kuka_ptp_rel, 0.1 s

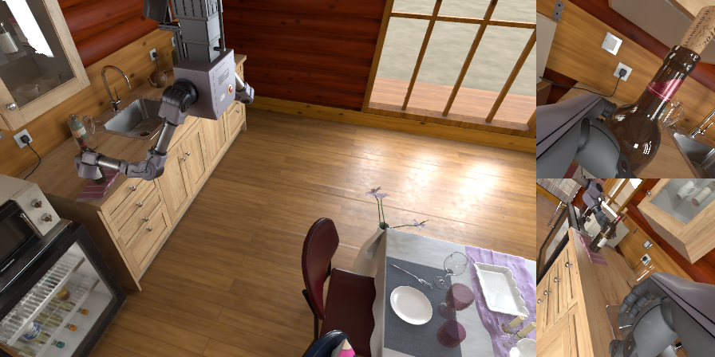R joints -20 34 141 45 -62 -21, 379 -243 353, 26 9 -96, 66 71 24, 39, tips 15 20 124, 23 74 126, 5 74 125, -13 74 122, -34 75 109. L joints 13 29 83 82 -48 15, 597 306 320, 22 -88 -43, -97 -24 0, 96, tips 15 12 123, 26 -106 124, 5 -106 125, -16 -106 122, -39 -99 105. Torso joints 639. Base. Camera -705 1282 1368, 22 -71 -67, -95 -30 0

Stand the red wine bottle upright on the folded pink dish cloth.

R: PTP_REL {A1 0.06, A2 -0.31, A3 0.01, A4 -0.07, A5 -0.21, A6 -0.15}
R: GRIP(39.6)
L: PTP_REL {A1 -0.03, A2 1.49, A3 -0.68, A4 2.10, A5 -0.09, A6 -0.97}
